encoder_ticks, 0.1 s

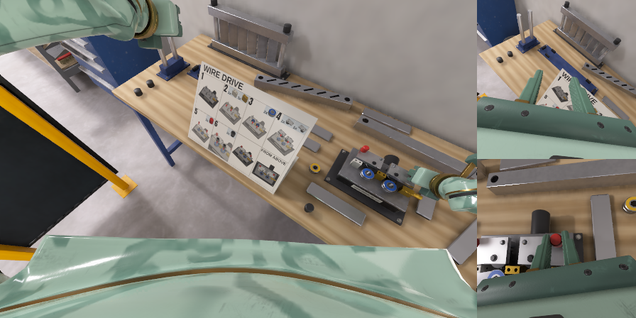R joints 50 85 -98 102 10 -38 -61, 383 -557 104, 61 -28 -74, -42 -91 1, 19. L joints 94 46 -86 118 68 -94 -76, 564 179 430, 82 0 -57, 0 -100 0, 46. Torso joints 439. Base. Camera 103 1 660, 50 2 -87, 3 -100 0
2622,3019,931,3204,2163,1615,1351,19,3118,2567,1075,3389,2821,983,1185,46,439,0,0,2048

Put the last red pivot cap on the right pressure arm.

2625,3021,932,3209,2171,1613,1344,34,3117,2569,1075,3390,2820,984,1185,46,440,0,0,2048
